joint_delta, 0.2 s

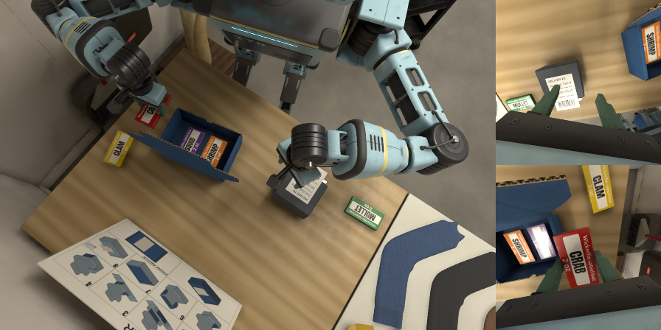R joints 103 60 -63 133 93 -105 78, 377 -255 942, 0 0 -100, -12 -99 0, 57. L joints 119 41 -77 115 95 -102 32, 448 166 972, 0 0 -100, -68 -74 0, 67. Torso joints 379. Base. Camera 696 90 1766, -28 -4 -96, -30 95 4

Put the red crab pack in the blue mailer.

R554416421486495524568495 L493501496500494505498500 T505 B500500500
